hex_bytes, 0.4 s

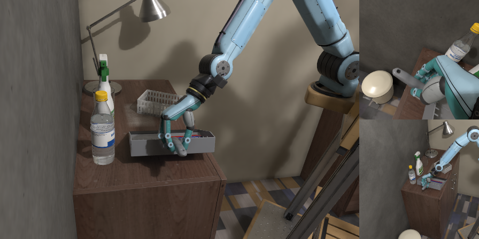R 30 426 651, 9 93 -37, -97 0 -24, 16, tips 15 29 124, 21 59 126, 3 59 125, -13 58 121, -28 58 109. Camera 532, 4 47 88, 100 -9 0

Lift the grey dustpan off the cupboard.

7DA8007038037F7800FDA800800800800800800800800800800800800800800800
